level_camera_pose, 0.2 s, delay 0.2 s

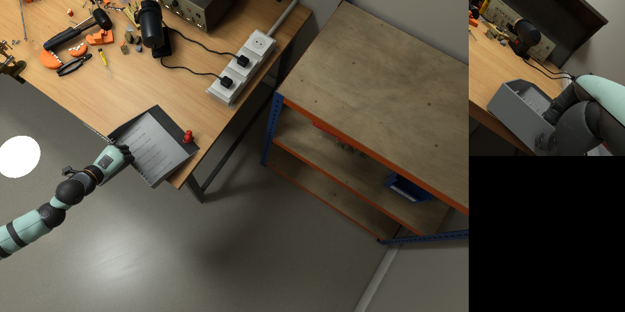R -402 1106 339, 21 93 32, 51 -38 77, 0, tips 15 36 123, 21 51 125, 5 49 123, -11 46 121, -30 55 109. Base. Camera 1147, -2 96 29, 100 2 0
R399777335521593532551462577000t500500500i500500500m500500500r500500500l500500500 B500500500

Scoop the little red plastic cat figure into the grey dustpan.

R412776343517592534542462582000t501520492i499489495m500496498r500496498l500499500
